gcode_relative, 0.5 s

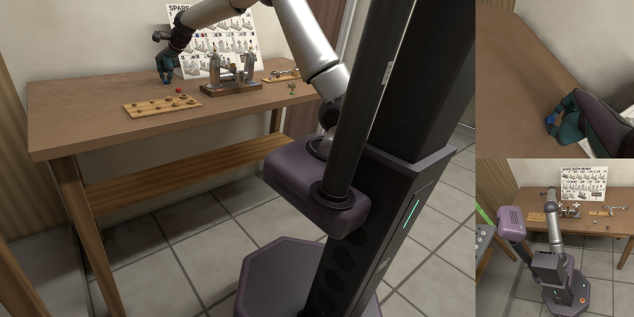R 718 194 857, 0 0 -100, 96 29 0, 4, tips 16 33 123, 16 61 125, 6 44 69, -10 40 61, -21 39 55. Base. Camera -276 549 1151, 69 -50 -53, -56 -83 5

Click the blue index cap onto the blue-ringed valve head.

G91 G1 X-2.5 Y-3.5 Z24.8 A0.0 B0.0 C0.0 S0.0
M100 (middle) 0.1 0.3 -4.3
M100 (ring) 0.1 0.8 -2.9
M100 (little) -1.1 1.1 -3.0
